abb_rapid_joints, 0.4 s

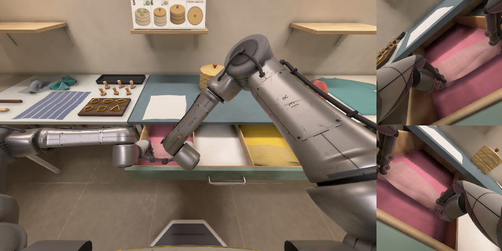R joints 105 14 -118 112 -133 69 -40, 479 21 708, 5 0 -100, 100 0 5, 0, tips 18 47 133, 25 61 136, 6 59 135, -11 54 131. L joints 54 65 -74 131 -152 75 -93, 482 207 711, 3 0 -100, -100 0 -3, 0, tips 18 -48 135, 29 -57 137, 6 -57 136, -11 -51 131. Torso joints 604. Base. Head 0 46. Camera 136 2 1303, 69 0 -72, 0 -100 0
T_ROB_R: MoveAbsJ [104.5,13.7,-117.7,112.4,-133.2,68.5,-40.4], vmax, fine, tool0;
T_ROB_R: g_MoveTo 0.0;
T_ROB_R: Set_thumb [18.1,47.2,133.0];
T_ROB_R: Set_index [25.3,61.1,136.1];
T_ROB_R: Set_middle [6.4,59.0,134.7];
T_ROB_R: Set_ring [-11.1,54.1,131.4];
T_ROB_L: MoveAbsJ [53.5,64.7,-73.6,130.7,-151.8,74.7,-92.6], vmax, fine, tool0;
T_ROB_L: g_MoveTo 0.0;
T_ROB_L: Set_thumb [18.0,-47.8,134.8];
T_ROB_L: Set_index [28.6,-57.0,136.5];
T_ROB_L: Set_middle [6.1,-57.2,136.1];
T_ROB_L: Set_ring [-11.0,-51.5,131.4];
Set_torso [603.7];
Set_base [0.0,0.0,0.0];
Set_head [0.0,45.9];

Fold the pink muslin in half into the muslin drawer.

T_ROB_R: g_MoveTo 26.9;
T_ROB_R: Set_thumb [13.6,23.6,134.5];
T_ROB_R: Set_index [24.6,77.4,136.2];
T_ROB_R: Set_middle [6.6,78.4,135.0];
T_ROB_R: Set_ring [-11.1,78.5,132.0];
T_ROB_L: g_MoveTo 22.6;
T_ROB_L: Set_thumb [14.1,-27.4,134.2];
T_ROB_L: Set_index [26.5,-76.3,136.3];
T_ROB_L: Set_middle [6.5,-79.1,135.6];
T_ROB_L: Set_ring [-11.6,-82.3,133.0];
Set_base [0.0,0.2,0.0];
